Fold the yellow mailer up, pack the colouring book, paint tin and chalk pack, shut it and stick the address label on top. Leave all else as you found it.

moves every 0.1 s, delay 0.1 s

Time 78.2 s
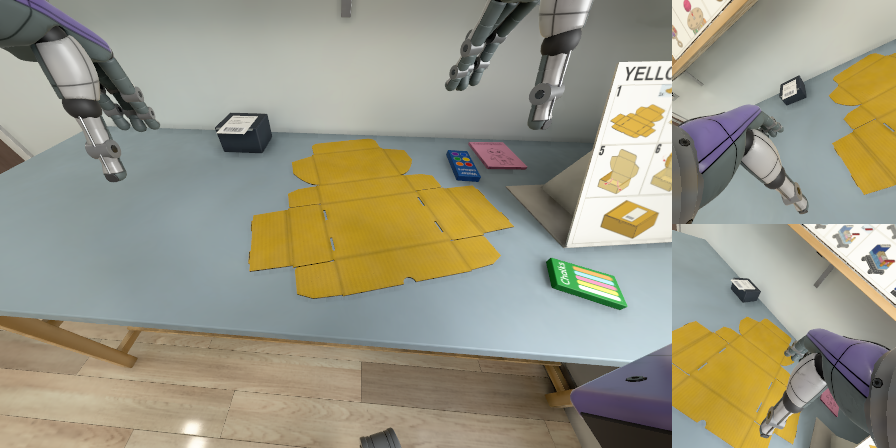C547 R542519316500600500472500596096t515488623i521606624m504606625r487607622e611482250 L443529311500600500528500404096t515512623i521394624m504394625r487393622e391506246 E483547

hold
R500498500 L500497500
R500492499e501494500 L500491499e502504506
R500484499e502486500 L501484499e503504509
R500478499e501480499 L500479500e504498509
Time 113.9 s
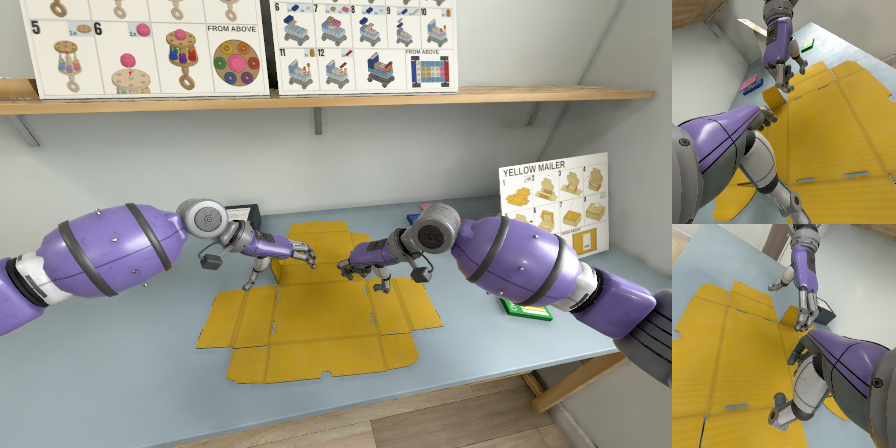C535 R515604334497600502412496546031t516515607i516579608m506543574r490540566e598561280 L469602339502600501409502458096t515530612i521376612m504374612r487376610e400550272 E494535

R492511468500519501500 L509505500499502501500t500495503i500506504m500505504r500504504
R493511469500518501500 L509505500500502501500t500492505i500504503m500505504r500504503
R493510470500519501500 L509505501500501501500t500491506i500505504m500507505r500506504
R492510469501519500500 L509505501500501501500t500493505r500506504
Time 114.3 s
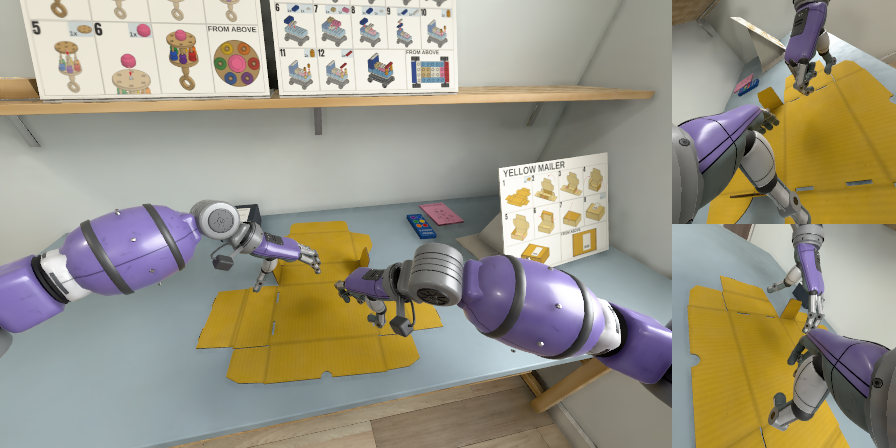C535 R512608320497600504428495570031t516515607i516579608m506543574r490540566e601566274 L473604339500600500408500461096t515524616i521382616m504381618r487382615e403551275 E494535

R492510470501519500500 L509504501500501502500t500495503i500506504m500507504r500505503
R492511470500519501500 L510504500t500494503m500505503r500505503
R493511471500519500500 L509504500499501501500t500494503i500507504m500507504r500505503
R493511470500519500500 L509505500499502501500i500509505r500505503
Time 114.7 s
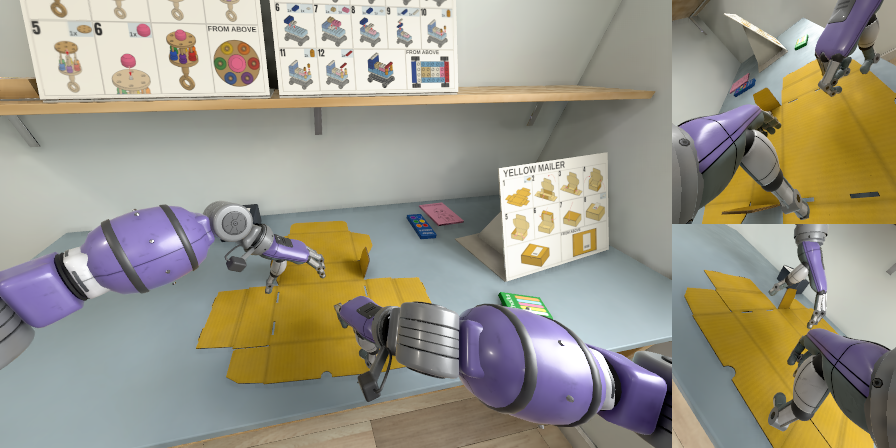C535 R509613306497600505452494587031t516515607i516579608m506543574r490540566e597576270 L477606340498600499408498461096t515516621i521388620m504389622r488389619e406551277 E494535

R493509472501517500500e478525493 L509505501500502501500t500495502i500506503m500506502r500506502
R495505482501510500500 L509505501500501501500t500495502i500505502m500505501r500506501
R498502494500504500500 L509504501500501501500t500493502i500507502m500507501r500508500
L509504501499501501500t500492501r500505500
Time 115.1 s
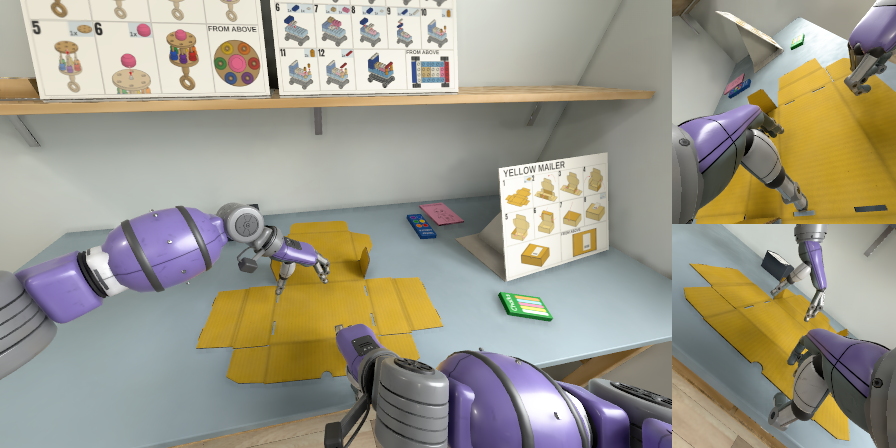C535 R506616297497600507470492595031t516515607i516579608m506543574r490540566e590586267 L481608340497600499407496464096t515509624i520399626m504396625r488396622e410552279 E494535

L509506500499501501500t500495500m500505500r500505500
L505512500500501501500t500497500m500504500
L501516500m500503500r500503500
L500519500m500502500r500501500
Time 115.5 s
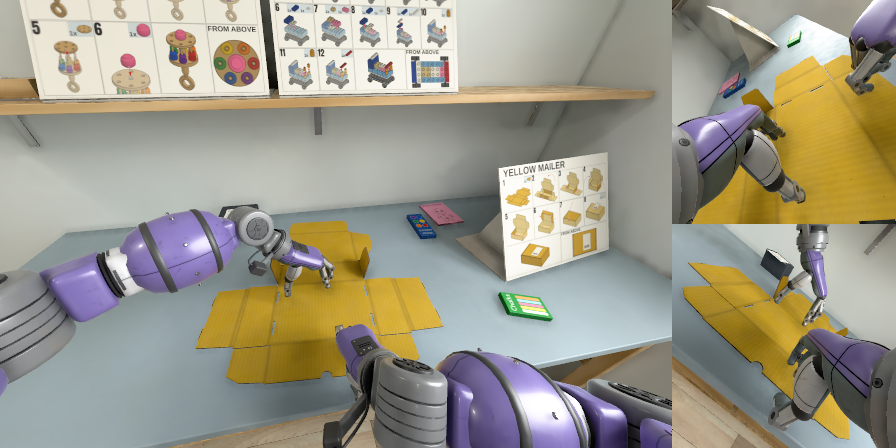C535 R506616297497600507471493595031t516515607i516579608m506543574r490540566e589586266 L483612340495600498406495465085t515503625i520405627m504402625r488402622e413554281 E494535

L500518500i501495498e503506500
L499515499t500493501i500495499m500501501
Lt500485501i500499500m499502501
Lt501480500i500503500m499504501
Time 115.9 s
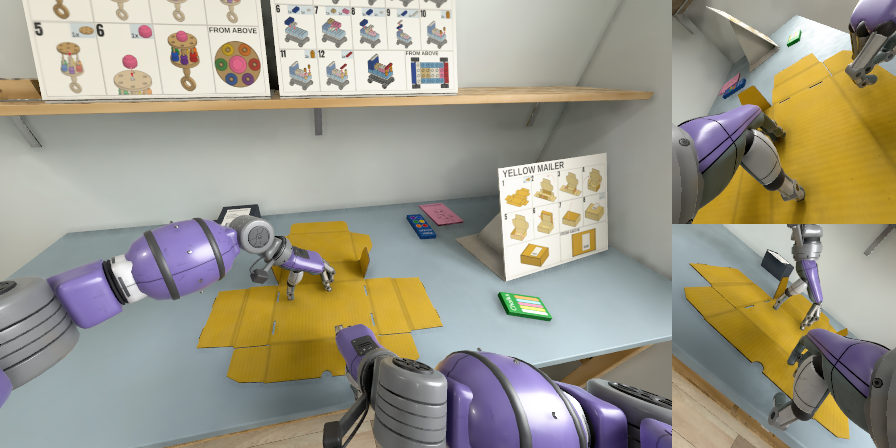C535 R506616297498600507470493595031t516515607i516579608m506543574r490540566e589586267 L484615341498600500406498465079t515499625i521405627m505405624r488403622e414556281 E494535

Lt501486500i500504501
Lt500499500i500501500m499501501
Lt500508500i500500499m500499501
Lt500509500i500499499
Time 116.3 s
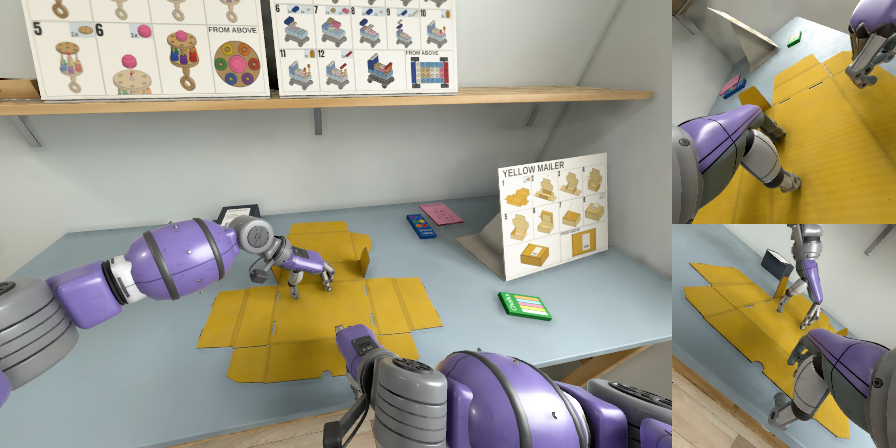C535 R506616297498600507470493595031t516515607i516579608m506543574r490540566e589586267 L484615341498600500406498465067t515489626i520407628m504407624r488403622e413556281 E494535

R500501502 Lt500510499i501497498
Li500496498m500497501
Lt500506499i501496497m499496501
Li501494496m499496501
